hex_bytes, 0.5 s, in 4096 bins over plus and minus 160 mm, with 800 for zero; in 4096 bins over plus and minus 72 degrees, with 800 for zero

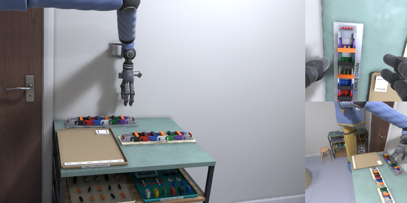R -102 554 1846, 0 100 0, 32 0 -95, 96, tips 0 -60 176, 15 59 178, -15 58 178. Base. Camera 717, 3 29 96, 100 -10 0

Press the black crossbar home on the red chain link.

80080080080080080016E8006CB81480092481180091B812800800800
